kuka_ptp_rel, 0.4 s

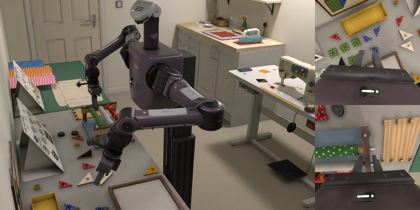R joints 66 115 -94 120 -62 -4 -88, 225 -497 125, 0 0 -100, 3 -100 0, 29. L joints 110 100 -114 121 -63 -1 -100, 417 375 211, 37 -21 -91, -50 -87 0, 29. Torso joints 800. Base. Camera 640 1441 997, -36 -84 -41, -92 39 1

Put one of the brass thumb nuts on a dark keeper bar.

R: PTP_REL {A1 1.04, A2 -0.26, A3 7.71, A4 -0.18, A5 -6.91, A6 3.59, A7 2.16}
R: GRIP(41.9)
L: PTP_REL {A1 0.00, A2 -0.17, A3 -0.01, A4 -0.05, A5 0.00, A6 -0.01, A7 0.12}
